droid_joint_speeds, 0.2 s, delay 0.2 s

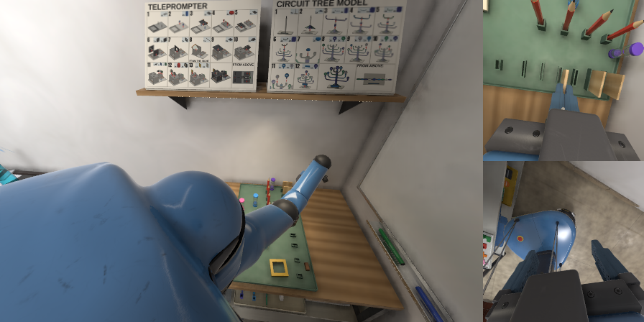R joints -1 -33 141 0 -108 1, 227 -214 787, 0 0 -100, 0 -100 0, 94. L joints 18 53 52 -18 -112 121, 631 456 917, -21 23 -95, 59 80 6, 4. Torso joints 607. Base. Head 60 35. Camera 74 76 1550, 41 71 -57, 87 -50 0

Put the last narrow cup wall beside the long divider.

[-0.01, 0.00, 0.00, 0.00, 0.00, 0.01, 0.00, 0.07, -0.35, 0.89, -0.13, 0.11, -0.24, 1.00, 0.000, 0.000, 0.000, 0.00, 0.00, 0.00]
